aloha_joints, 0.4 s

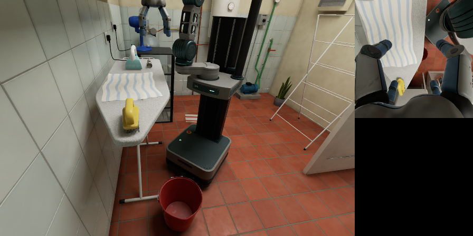R joints 49 -41 -17 94 0 104 -99, 391 -160 1157, 0 0 -100, 0 100 0, 144, tips 0 -81 158, 82 0 158, 0 82 158, -82 0 158. Torso joints 542. Camera 1037 425 1229, -70 -46 -55, -58 82 4
[0.859, -0.710, -0.303, 1.633, 0.002, 1.812, -1.722, 0.90, 0.000, -0.081, 0.158, 0.082, 0.000, 0.158, 0.000, 0.082, 0.158, -0.082, 0.000, 0.158, 0.542]

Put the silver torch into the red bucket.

[0.860, -0.709, -0.303, 1.633, 0.001, 1.812, -1.722, 0.68, 0.000, -0.061, 0.157, 0.064, 0.000, 0.157, 0.000, 0.064, 0.157, -0.064, 0.000, 0.157, 0.542]
